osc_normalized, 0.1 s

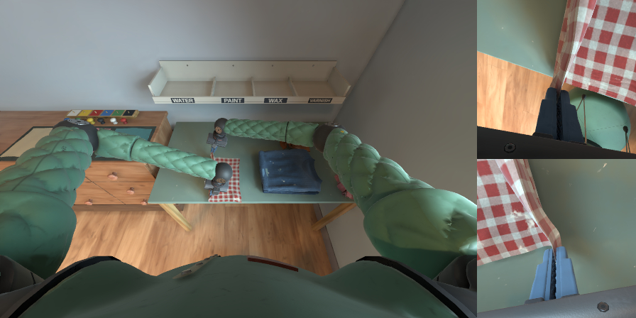R 791 162 864, 0 36 -93, -1 93 36, 3. L 508 139 853, 0 33 -94, 0 -94 -33, 3. Base. Head 0 52. Camera 142 4 1621, 61 0 -79, 0 -100 0

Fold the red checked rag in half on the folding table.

[0.005, -0.046, -0.029, 0.077, 0.001, 0.001, 0.95, 0.000, -0.033, -0.019, 0.070, 0.000, 0.000, 0.96, 0.000, 0.000, 0.000, 0.000, 0.000]
